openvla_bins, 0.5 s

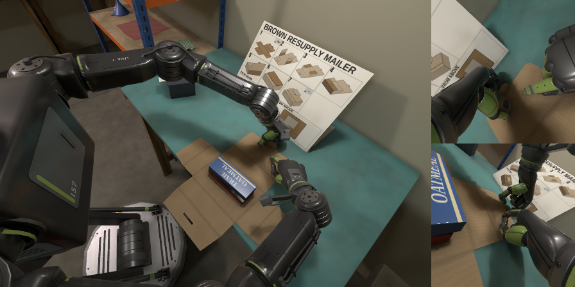R 207 110 671, -1 31 95, 2 -95 31, 0, tips 33 78 95, 29 109 122, 6 40 64, -10 37 59, -22 38 54. L 198 6 723, -18 63 75, -91 18 -37, 23, tips 17 -19 106, 17 -70 105, 6 -43 75, -10 -40 67, -22 -39 60. Base. Camera 591, 3 -59 -80

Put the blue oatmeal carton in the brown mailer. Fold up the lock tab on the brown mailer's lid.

128 128 128 128 128 128 0 128 128 128 128 130 128 128 128 128 128 128 128 128 128 128 128 128 128 128 128 128 64 128 128 128 126 119 132 128 128 128 128 128 128 128 128 128 128 128 128
